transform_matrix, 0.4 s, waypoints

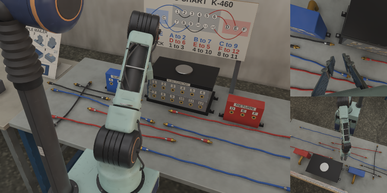R 610 152 949, 21 1 -98, 49 -87 10, 31. Base. Camera -427 -262 1782, 74 29 -61, 37 -93 0
matrix: 0.847 0.489 0.208 0.610 0.498 -0.867 0.009 0.152 0.185 0.096 -0.978 0.949; gripper: 0.031
base: 0.000 0.000 0.000

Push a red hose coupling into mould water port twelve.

matrix: 0.541 0.812 0.218 0.617 0.813 -0.572 0.110 0.093 0.214 0.118 -0.970 0.950
